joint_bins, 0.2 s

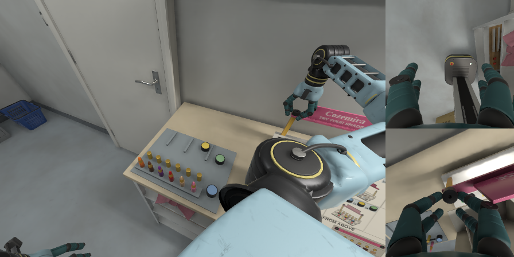R joints 87 131 -82 83 -88 95 -43, 93 -707 217, 0 0 -100, -100 9 0, 25, tips 19 -20 131, 19 21 131, -19 20 131, -19 -20 131. L joints 49 47 -67 119 -118 95 -24, 383 149 62, 0 0 -100, 0 -100 0, 112, tips 19 66 131, 19 -66 131, -19 -66 131, -19 66 131. Torso joints 758. Base. Head -50 45. Camera 103 -65 612, 45 -55 -70, -77 -64 0

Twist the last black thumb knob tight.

125 123 129 124 129 127 203 19 128 128 127 128 127 127 128 127 127 128 129 127 128 128 128 128 128 128 128 255 128 128 128 128 128 128 128 128 128 128 128 128 127 128 128 128 128 128
